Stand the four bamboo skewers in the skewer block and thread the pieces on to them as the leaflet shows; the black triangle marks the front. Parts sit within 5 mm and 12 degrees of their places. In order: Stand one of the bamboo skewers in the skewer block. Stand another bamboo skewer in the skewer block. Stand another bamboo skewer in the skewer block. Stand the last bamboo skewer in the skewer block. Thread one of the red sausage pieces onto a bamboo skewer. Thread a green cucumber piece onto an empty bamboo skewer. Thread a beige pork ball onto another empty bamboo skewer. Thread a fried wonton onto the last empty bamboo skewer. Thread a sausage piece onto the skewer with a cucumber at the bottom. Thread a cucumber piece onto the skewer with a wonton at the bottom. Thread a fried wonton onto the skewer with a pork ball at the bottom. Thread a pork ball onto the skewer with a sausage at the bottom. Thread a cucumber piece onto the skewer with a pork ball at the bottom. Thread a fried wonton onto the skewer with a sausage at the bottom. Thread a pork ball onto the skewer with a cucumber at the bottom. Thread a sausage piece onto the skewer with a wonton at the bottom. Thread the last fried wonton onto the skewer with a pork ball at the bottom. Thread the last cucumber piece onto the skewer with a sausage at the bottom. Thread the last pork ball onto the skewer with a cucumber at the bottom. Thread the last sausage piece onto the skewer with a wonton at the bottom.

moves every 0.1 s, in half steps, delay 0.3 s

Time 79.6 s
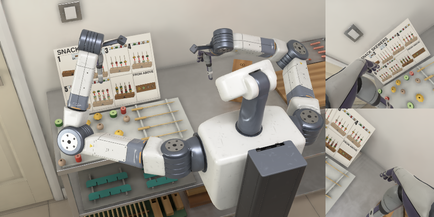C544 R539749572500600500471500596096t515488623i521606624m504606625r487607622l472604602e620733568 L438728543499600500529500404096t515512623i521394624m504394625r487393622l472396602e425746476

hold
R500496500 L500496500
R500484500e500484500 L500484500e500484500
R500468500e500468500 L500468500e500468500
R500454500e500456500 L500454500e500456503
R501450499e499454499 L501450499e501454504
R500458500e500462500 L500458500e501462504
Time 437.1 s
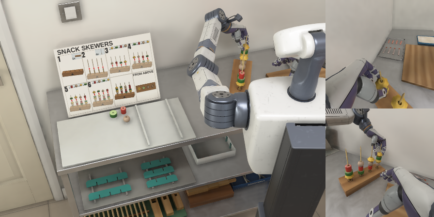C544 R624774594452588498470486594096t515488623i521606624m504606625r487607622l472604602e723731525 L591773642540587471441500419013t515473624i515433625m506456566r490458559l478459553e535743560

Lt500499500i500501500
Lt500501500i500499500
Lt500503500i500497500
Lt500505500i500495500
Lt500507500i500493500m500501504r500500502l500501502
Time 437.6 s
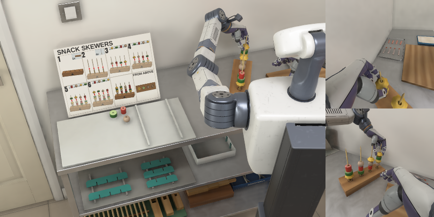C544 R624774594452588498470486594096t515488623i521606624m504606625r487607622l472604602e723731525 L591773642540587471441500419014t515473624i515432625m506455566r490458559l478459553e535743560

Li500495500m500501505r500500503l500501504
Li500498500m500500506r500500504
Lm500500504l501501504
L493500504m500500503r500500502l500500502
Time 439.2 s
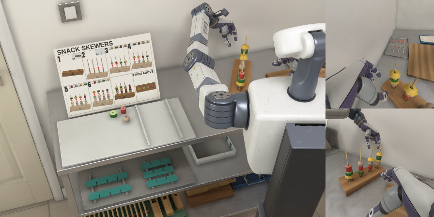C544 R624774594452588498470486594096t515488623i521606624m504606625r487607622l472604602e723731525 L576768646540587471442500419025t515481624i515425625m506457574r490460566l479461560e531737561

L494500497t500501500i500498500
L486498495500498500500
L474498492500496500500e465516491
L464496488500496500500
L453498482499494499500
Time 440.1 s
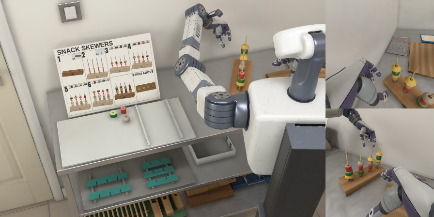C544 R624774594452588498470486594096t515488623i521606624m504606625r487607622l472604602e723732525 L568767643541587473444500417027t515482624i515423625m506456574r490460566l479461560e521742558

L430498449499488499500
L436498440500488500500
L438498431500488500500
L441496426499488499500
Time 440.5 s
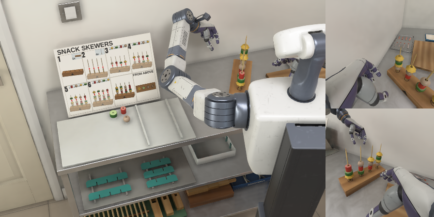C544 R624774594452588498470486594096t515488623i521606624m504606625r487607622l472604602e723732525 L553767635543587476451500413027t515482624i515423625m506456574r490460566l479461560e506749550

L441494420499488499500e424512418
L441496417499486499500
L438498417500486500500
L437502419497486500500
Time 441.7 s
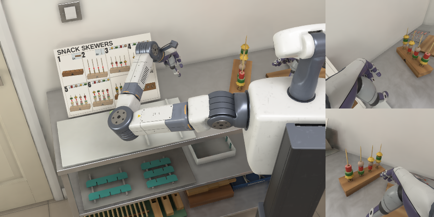C544 R624774594452588498470486594096t515488623i521606624m504606625r487607622l472604602e723732525 L512766590549587493484501401027t515482624i515423625m506456574r490460566l479461560e463748493

L413520469499468499500
L412526467497464500500
L410530469499464501500
L412532470499464501500
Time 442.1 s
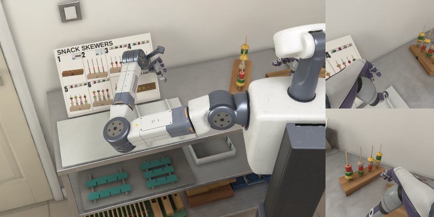C544 R624774594452588498470486594096t515488623i521606624m504606625r487607622l472604602e723731525 L496767583550587502502501400027t515482624i515423625m506456574r490460566l479461560e463749479

L415536470499464501500
L418540470500468500500
L419542469500470500500
L420542470497474500500e517514472
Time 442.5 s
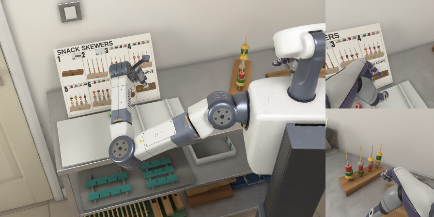C544 R624774594452588498470486594096t515488623i521606624m504606625r487607622l472604602e723731525 L476772577548587515528500404027t515482624i515423625m506456574r490460566l479461560e468758468

L420540470499480501500
L423542473500486500500
L430542477500490500500
L442540482500492500500
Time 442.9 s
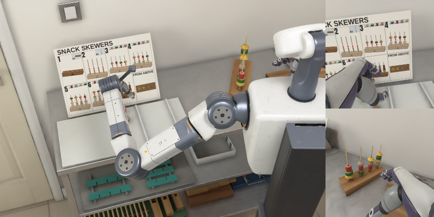C544 R624774594452588498470486594096t515488623i521606624m504606625r487607622l472604602e723731525 L458781570544587525549500413027t515482624i515423625m506456574r490460566l479461560e472763461

L455538486
L470536490499498501500
L479532493
L487526496
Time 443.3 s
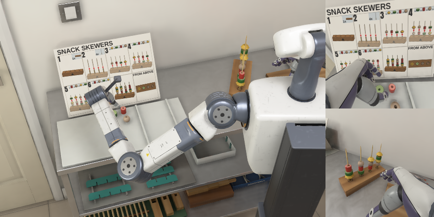C544 R624774594452588498470486594096t515488623i521606624m504606625r487607622l472604602e723731525 L443789565542586528556500417027t515482624i515423625m506456574r490460566l479461560e474765460

L493518499
L497510500
hold
L500500500
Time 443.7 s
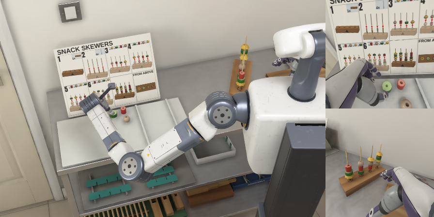C544 R624774594452588498470486594096t515488623i521606624m504606625r487607622l472604602e723731525 L438796564541587528557500418027t515482624i515423625m506456574r490460566l479461560e475767461

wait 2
L501504501
L504508501
L506514503
L507516504
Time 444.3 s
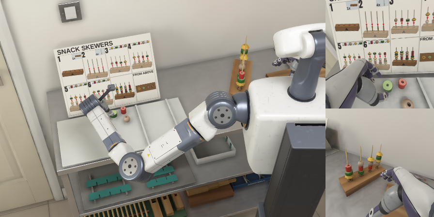C544 R624774594452588498470486594096t515488623i521606624m504606625r487607622l472604602e723731525 L437798564541587528557500418027t515482624i515423625m506456574r490460566l479461560e475767461

L509520506
L510522507
L510520507
L507518507
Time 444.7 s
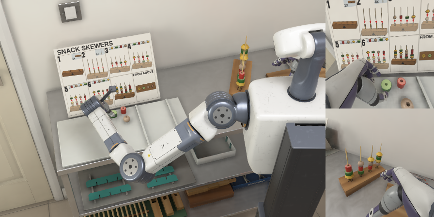C544 R624774594452588498470486594096t515488623i521606624m504606625r487607622l472604602e723731525 L439800564541587528557500418027t515482624i515423625m506456574r490460566l479461560e476768461

L504514504
L504510501
hold
hold
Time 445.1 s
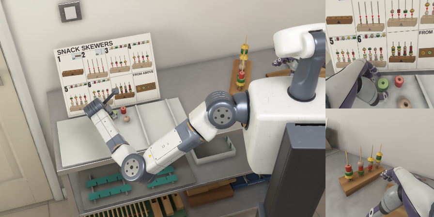C544 R624774594452588498470486594096t515488623i521606624m504606625r487607622l472604602e723731525 L441805566541587528557500418027t515482624i515423625m506456574r490460566l479461560e477770462

hold
Lt500495500i500505500
hold
Lt500495500i500505500
Lt500496500i500505500
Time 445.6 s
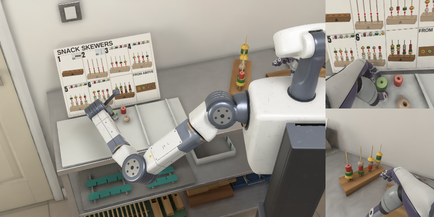C544 R624774594452588498470486594096t515488623i521606624m504606625r487607622l472604602e723731525 L441806566541587528557500418027t515482624i515424625m506456574r490460566l479461560e477770462

Lt500496500i500505500
Lt500496500i500505500
Lt500496500i500502500
Lt500497499i500504499
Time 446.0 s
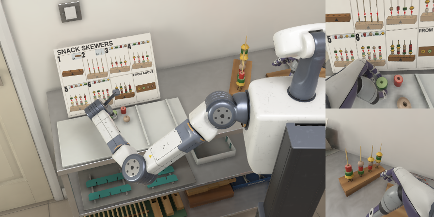C544 R624774594452588498470486594096t515488623i521606624m504606625r487607622l472604602e723731525 L441806566541587528557500418018t515476624i515430625m506456574r490460566l479461560e477770462

Lt501493498i501508498m500500497r500500497l501500497
hold
Lt501492498i501508498m500500497r500500497
Lm500500497r500500497l500500497
Lt500493499m500500497
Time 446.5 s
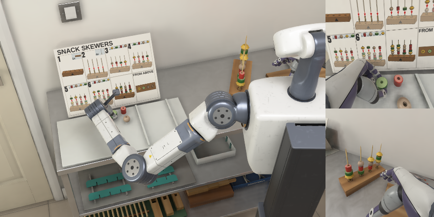C544 R624774594452588498470486594096t515488623i521606624m504606625r487607622l472604602e723731525 L441806566541587528557500418015t515474624i515432625m506456572r490460564l479461558e477770462

Lm500500497r500500497
Lm500500497r500499497l500499498
L500494500
L500484500m500500497
L500472500
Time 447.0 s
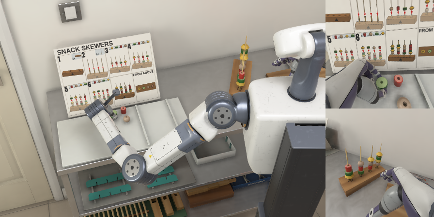C544 R624774594452588498470486594096t515488623i521606624m504606625r487607622l472604602e723731525 L441806566541587528557500418015t515475624i516433625m506456568r490460560l479461555e477770462

L503460500m500499499r499499499l500499499e487482493
L504450501
L506442503
L523442508500504500500
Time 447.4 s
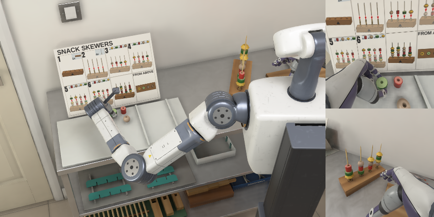C544 R624774594452588498470486594096t515488623i521606624m504606625r487607622l472604602e723731525 L441803566541587528557500418015t515475624i515433625m506456565r490459558l479460553e477769462

L548446519500508500500
L570454526500510500500
L582458530500514500500
L587464529501514499500
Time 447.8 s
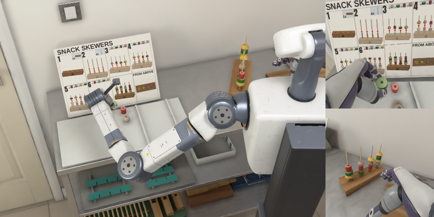C544 R624774594452588498470486594096t515488623i521606624m504606625r487607622l472604602e723731525 L443791567541587528556500417015t515475624i515433625m506455565r489458558l478459552e474765461

L581470529501514499500
L578476529500514500500e486484517
L581478529500514500500
L582482527499514499500
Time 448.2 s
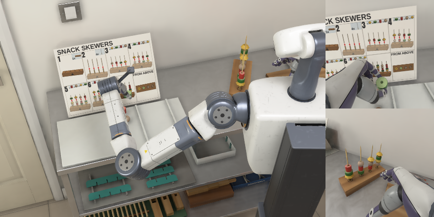C544 R624774594452588498470486594096t515488623i521606624m504606625r487607622l472604602e723731525 L460782573543587524549500413015t515475624i515433625m506455565r489458558l478459552e472764463

L584482529501516499500
L584482529501516499500
L581482529500516500500
L578482529500516500500
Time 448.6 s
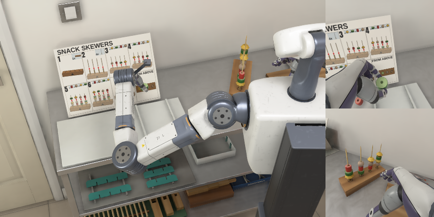C544 R624774594452588498470486594096t515488623i521606624m504606625r487607622l472604602e723731525 L478777579545587519540500408015t515474624i515433625m506455565r489458558l478459552e469760467

L578482529501514499500t502492499
L578480532501514499500
L577480536500514500500
L574478539500514500500
